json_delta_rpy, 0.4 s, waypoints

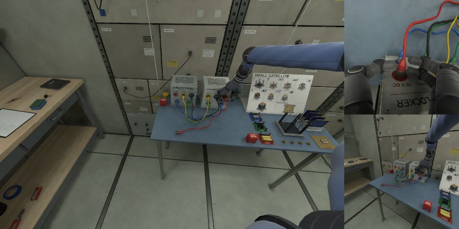R 884 -541 113, 9 20 -97, 11 97 21, 26, tips 0 -25 159, 15 23 160, -15 23 160. Base. Camera 136 -24 763, 71 -11 -70, -16 -99 -1

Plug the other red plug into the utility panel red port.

{"arm": {"position": {"x": -1.4, "y": 0.1, "z": 9.3}, "grip": 0.19, "thumb": {"thumb_x": 0.0, "thumb_y": -0.7, "thumb_z": 0.2}, "index": {"index_x": 0.0, "index_y": 2.8, "index_z": 0.4}, "middle": {"middle_x": 0.0, "middle_y": 1.0, "middle_z": 0.0}}}
